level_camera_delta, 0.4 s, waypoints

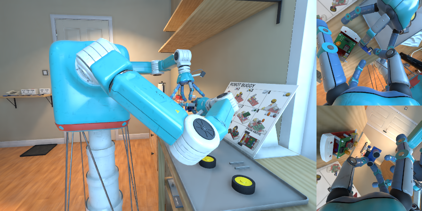R 172 154 794, -37 24 90, 17 -93 32, 10, tips 0 -11 123, 77 0 121, 0 13 123, -76 0 121. L 143 108 803, 9 97 -24, 36 -26 -89, 28, tips 0 21 124, 96 0 109, 0 -21 123, -92 0 112. Base. Camera 1111, 0 17 98, 100 1 0

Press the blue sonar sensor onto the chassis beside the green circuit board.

R500500500500499500490t500511494i500500500m500485492r500500500 L501503500500500500500t500500499i500500500m500500500r496500496 B500500500
